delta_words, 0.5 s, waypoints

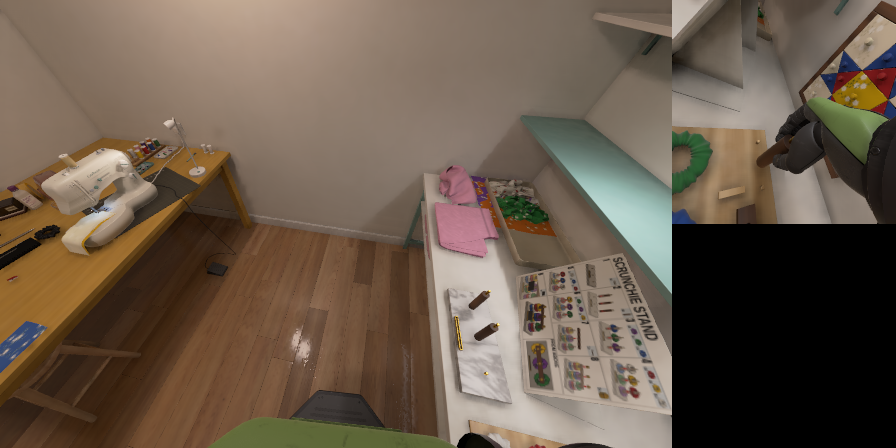R 739 721 -146, 0 100 0, 71 0 71, 18, tips 15 29 124, 24 62 126, 6 62 126, -10 42 57. Base. Head 5 48. Camera 1589, 0 74 67, 100 0 0

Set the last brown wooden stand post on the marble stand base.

R up 10 tipaway 0 close 15t501505499i499497499m500498499r500499504 B499500500 E500501
